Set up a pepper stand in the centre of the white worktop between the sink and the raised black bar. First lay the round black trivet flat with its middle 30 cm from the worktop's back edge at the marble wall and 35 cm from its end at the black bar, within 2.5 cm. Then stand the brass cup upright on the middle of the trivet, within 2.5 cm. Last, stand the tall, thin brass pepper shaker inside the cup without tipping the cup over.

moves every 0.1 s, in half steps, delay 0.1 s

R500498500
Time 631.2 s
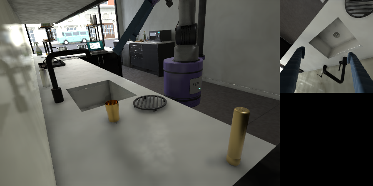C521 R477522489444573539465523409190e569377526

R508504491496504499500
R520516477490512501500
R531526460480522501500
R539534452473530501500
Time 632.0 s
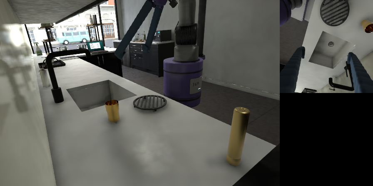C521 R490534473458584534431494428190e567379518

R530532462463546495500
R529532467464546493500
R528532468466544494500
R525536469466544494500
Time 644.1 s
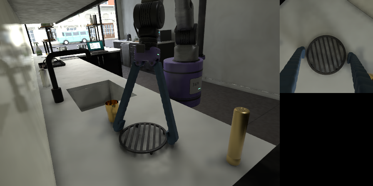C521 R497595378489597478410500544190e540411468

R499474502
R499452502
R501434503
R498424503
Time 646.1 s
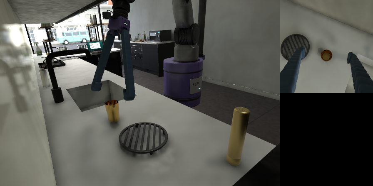C521 R464567416480595475424501565190e536391503

hold
hold
R501514503502500501460
R501532503502500501460
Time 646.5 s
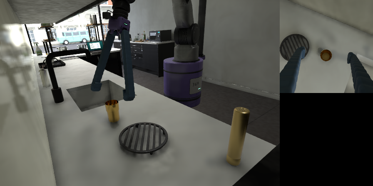C521 R464568417479595476424500565189e536392502

R500542500500500500460
R500542500500500500460
R500536500500500500460
R502532501500500500475
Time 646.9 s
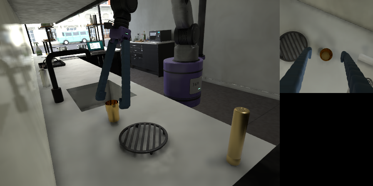C521 R463577417479595476424500565120e533395498

R502524501
R499518502
hold
R500502500
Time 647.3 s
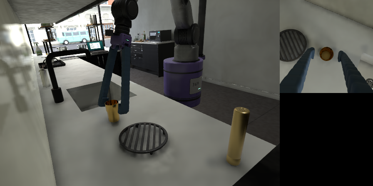C521 R464583417479595476424500565108e530398494

hold
R500496500
hold
hold
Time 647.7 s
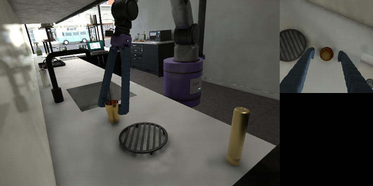C521 R464583417479595476424500565108e530398494

R500496500500500500460
R500498500500500500460
R499498502500500500460
R499496502500500500460
R500496500500500500479
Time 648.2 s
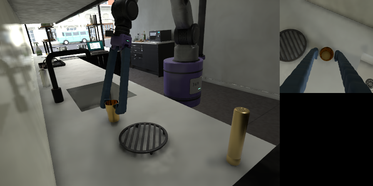C521 R464583417479595476424500565068e530398494

hold
hold
hold
R500484500
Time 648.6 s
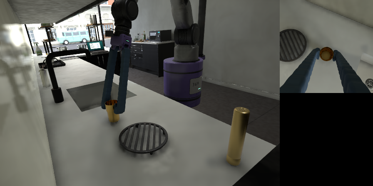C521 R464583417479595476424500565058e530398494

R500462500
R505442496
R514432486500498500500
R531440468500492500500
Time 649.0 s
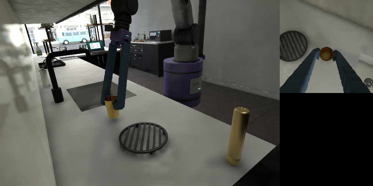C521 R464574416479595476424500565058e535394499

R550458447500488500500
R561478430498486499500
R568490423498484499500
R567496427497484498500
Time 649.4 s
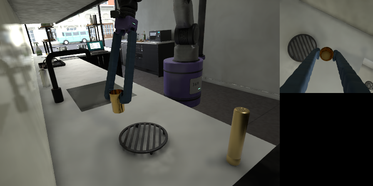C521 R476567403481595475418499558058e542393495

R564498432497486498500
R556498437497486498500
R551500445497488498500
R544506452497490498500
